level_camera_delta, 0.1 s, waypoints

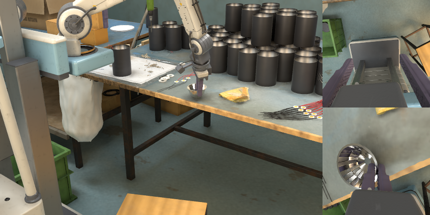R 132 587 1457, 1 92 40, 22 39 -89, 4. L -260 321 1544, 0 100 0, 78 0 -62, 80. Camera 623, -1 41 91, 100 3 0

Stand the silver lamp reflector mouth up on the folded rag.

R510480500499500500496 L500500500
